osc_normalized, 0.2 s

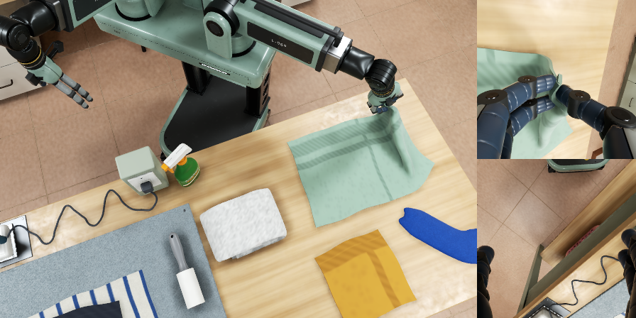R 440 -170 1136, 0 0 -100, 0 100 0, 126, tips 0 -75 146, 12 74 147, -12 74 147. L 29 683 996, -28 31 -91, -63 66 42, 0, tips 0 8 143, 12 -8 144, -12 -8 144. Camera 700 507 2008, -30 -16 -94, -41 91 -2

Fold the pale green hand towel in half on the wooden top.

[0.000, 0.000, 0.000, 0.000, 0.000, 0.000, -1.00, 0.000, 0.000, 0.000, 0.000, 0.000, 0.000, 0.000, 0.000, 0.000, 0.154, -0.164, 0.055, -0.041, 0.131, 0.065, 1.00, 0.000, 0.000, 0.000, 0.000, 0.000, 0.000, 0.000, 0.000, 0.000]
